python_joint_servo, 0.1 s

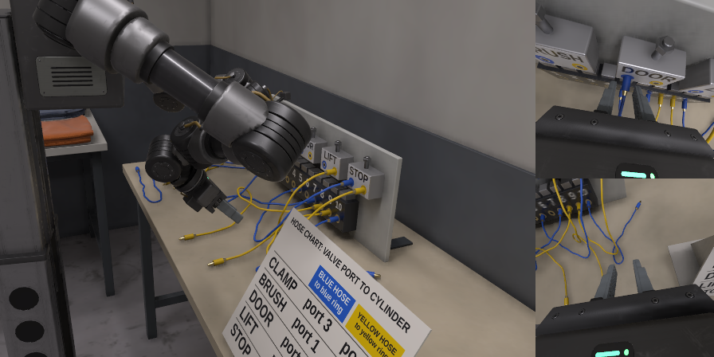R joints 61 30 -123 136 -39 -98 150, 349 -166 195, 69 13 -71, 18 -98 0, 30. L joints 31 28 -38 99 -45 -74 94, 612 244 205, 63 11 -77, 17 -99 0, 30. Torso joints 942. Base. Camera 155 -1164 687, 24 90 -37, 97 -25 3
right.servo_j([1.058, 0.520, -2.153, 2.381, -0.686, -1.713, 2.613])
right.gripper.move(0.030)
left.servo_j([0.536, 0.492, -0.661, 1.728, -0.782, -1.288, 1.634])
left.gripper.move(0.030)
torso.move(0.942)
base.move(0.000, 0.000, 0.000)

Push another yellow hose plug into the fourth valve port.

right.servo_j([1.056, 0.521, -2.152, 2.382, -0.682, -1.715, 2.608])
left.servo_j([0.441, 0.464, -0.473, 1.844, -1.024, -1.331, 1.698])
